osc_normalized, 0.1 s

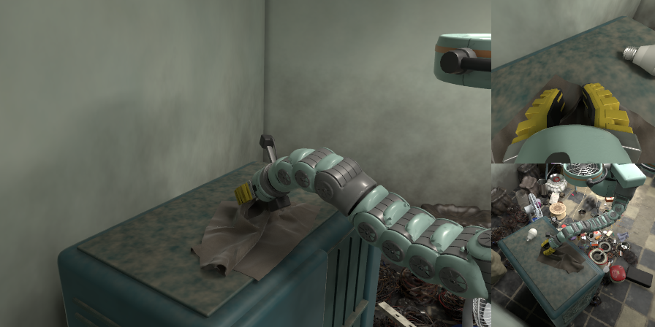R 441 -593 37, 6 -82 -57, -100 -9 1, 28. Camera 867 180 427, -44 -83 -34, -88 47 0

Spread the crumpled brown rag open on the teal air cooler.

[0.000, 0.000, 0.000, 0.000, 0.000, 0.000, 0.28]
